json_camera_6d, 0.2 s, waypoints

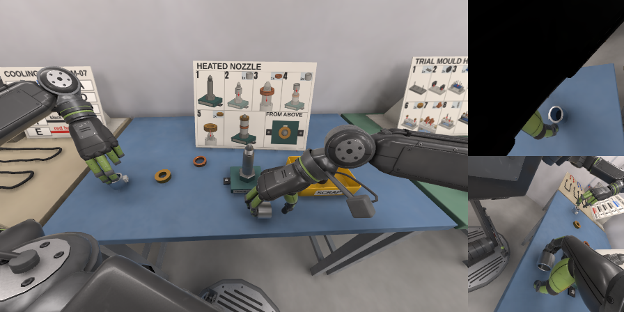R 90 135 391, 0 74 68, -100 -1 1, 60, tips 15 9 124, 24 84 126, 6 84 125, -10 40 66, -22 39 60. L -349 40 433, -1 73 68, -65 -52 55, 60, tips 15 -10 124, 24 -84 125, 6 -84 125, -10 -40 66, -22 -39 59. Base. Head 22 43. Camera 1254, 0 -73 -68
{"right": {"position": [0.090, 0.135, 0.391], "rotation": [-0.015, 0.677, -0.736, -1.000, -0.008, 0.013], "gripper": 0.060, "thumb": [0.015, 0.009, 0.124], "index": [0.024, 0.084, 0.126], "middle": [0.006, 0.084, 0.125], "ring": [-0.010, 0.040, 0.066], "little": [-0.022, 0.039, 0.060]}, "left": {"position": [-0.349, 0.040, 0.433], "rotation": [-0.758, 0.441, -0.481, -0.652, -0.521, 0.551], "gripper": 0.060, "thumb": [0.015, -0.010, 0.124], "index": [0.024, -0.084, 0.125], "middle": [0.006, -0.084, 0.125], "ring": [-0.010, -0.040, 0.066], "little": [-0.022, -0.039, 0.059]}, "base": [0.000, 0.000, 0.000], "head": [0.382, 0.752]}

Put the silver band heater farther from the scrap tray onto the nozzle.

{"right": {"position": [0.090, 0.134, 0.391], "rotation": [-0.015, 0.677, -0.736, -1.000, -0.008, 0.013], "gripper": 0.060, "thumb": [0.015, 0.009, 0.124], "index": [0.023, 0.084, 0.126], "middle": [0.006, 0.084, 0.125], "ring": [-0.010, 0.040, 0.066], "little": [-0.021, 0.039, 0.059]}, "left": {"position": [-0.355, 0.045, 0.435], "rotation": [-0.775, 0.429, -0.464, -0.632, -0.530, 0.565], "gripper": 0.060, "thumb": [0.015, -0.010, 0.124], "index": [0.024, -0.084, 0.125], "middle": [0.006, -0.084, 0.125], "ring": [-0.010, -0.040, 0.066], "little": [-0.021, -0.039, 0.059]}, "base": [0.000, 0.000, 0.000], "head": [0.381, 0.752]}
